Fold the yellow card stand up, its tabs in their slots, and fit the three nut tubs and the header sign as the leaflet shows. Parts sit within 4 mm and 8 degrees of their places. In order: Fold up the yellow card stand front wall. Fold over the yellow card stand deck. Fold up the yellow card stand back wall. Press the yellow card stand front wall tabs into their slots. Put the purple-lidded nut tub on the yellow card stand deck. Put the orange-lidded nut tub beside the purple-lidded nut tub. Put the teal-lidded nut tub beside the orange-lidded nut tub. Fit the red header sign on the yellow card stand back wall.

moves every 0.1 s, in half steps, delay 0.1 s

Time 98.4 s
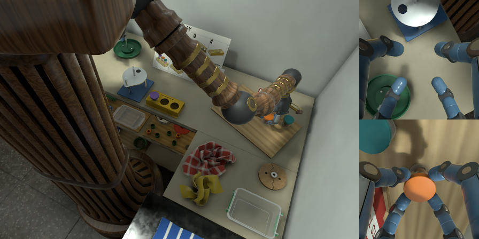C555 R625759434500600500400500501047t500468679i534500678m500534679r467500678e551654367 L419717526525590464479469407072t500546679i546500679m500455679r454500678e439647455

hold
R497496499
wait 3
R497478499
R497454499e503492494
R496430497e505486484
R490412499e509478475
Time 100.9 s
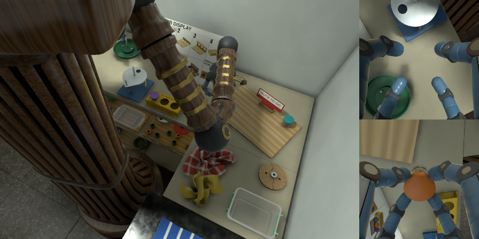C555 R548731449501600500401501483046t500468678i533500678m501533678r468500678e528663347 L419717526525590464479469407072t500546679i546500679m500455679r454500678e439647455

R393498517499492503500
R395498516499492503500
R396498518501492502500
R394500519500494500500r508500497
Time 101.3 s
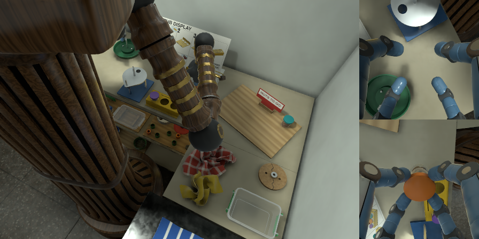C555 R528731453500600500402500478046t500468678i533500678m501533678r468500678e525666349 L419717526525590464479469407072t500546679i546500679m500455679r454500678e439647455

R393500517498494501500
R395500516499492503500
R399510516501492502500
R405526518500494500500
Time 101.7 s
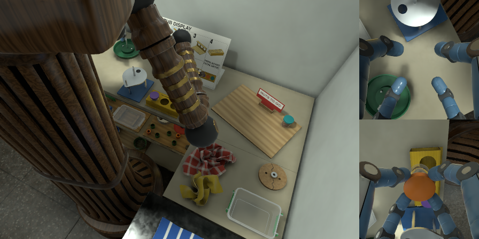C555 R502732458500600500404500472046t500468678i533500678m501533678r468500678e522673358 L419717526525590464479469407072t500546679i546500679m500455679r454500678e439647455

R426548511500494500500
R451562506
R476558502
R490544499
